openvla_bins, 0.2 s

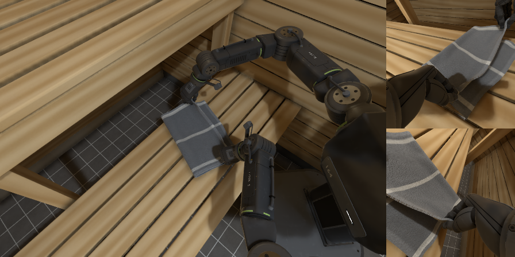R -6 -114 864, 9 30 95, -83 56 -9, 0, tips 12 29 106, 17 42 105, 3 43 106, -11 38 103, -24 40 92. L 139 85 771, 24 7 97, 93 -29 -21, 0, tips 12 -31 105, 17 -37 103, 3 -42 105, -11 -38 103, -23 -40 92. Camera 756, 1 -52 -85

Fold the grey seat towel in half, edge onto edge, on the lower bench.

142 125 148 128 140 127 0 128 128 128 128 128 128 128 128 128 128 128 128 128 128 128 135 128 139 129 131 132 0 128 128 128 128 128 128 128 128 128 128 128 128 128 128 128
